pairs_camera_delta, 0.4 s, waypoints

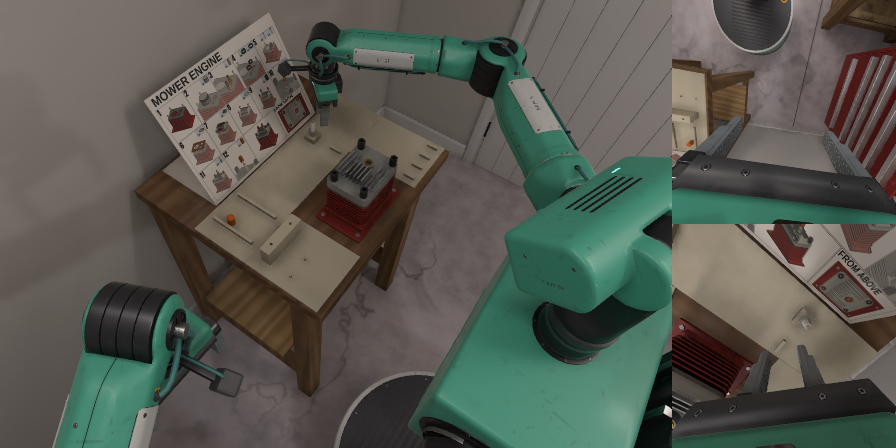R -35 -278 1200, -4 56 83, -23 -81 54, 36. L -200 210 622, -4 55 83, -57 67 -47, 110. Base. Camera 971, 4 -55 -83

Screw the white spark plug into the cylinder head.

R: position x=-26 y=-16 z=+44 rotation rx=+1.8 ry=-17.2 rz=-25.5 | L: position x=+0 y=-1 z=+0 | base forward=+0 left=+0 turn_left=+0.0
